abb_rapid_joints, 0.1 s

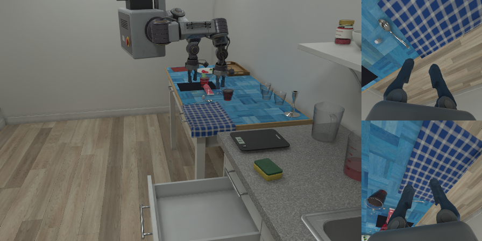R joints 93 9 63 78 65 -8 42, 411 -84 1032, 0 0 -100, -88 -47 0, 30. L joints 96 17 62 108 63 3 -63, 319 92 1032, 0 0 -100, -88 -47 0, 30. Torso joints 688. Base. Camera -374 -1507 1546, 33 85 -41, 93 -36 -1
T_ROB_R: MoveAbsJ [93.0,9.1,63.1,78.1,64.7,-8.2,42.3], vmax, fine, tool0;
T_ROB_R: g_MoveTo 30.4;
T_ROB_L: MoveAbsJ [95.7,16.8,62.1,108.0,63.3,2.6,-62.8], vmax, fine, tool0;
T_ROB_L: g_MoveTo 30.2;
Set_torso [688.1];
Set_base [0.0,0.0,0.0];

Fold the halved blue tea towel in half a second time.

T_ROB_R: MoveAbsJ [93.1,9.2,63.1,78.2,64.7,-8.1,42.3], vmax, fine, tool0;
T_ROB_L: MoveAbsJ [95.7,16.7,62.1,107.9,63.3,2.5,-62.8], vmax, fine, tool0;
Set_base [9.4,-27.8,6.2];
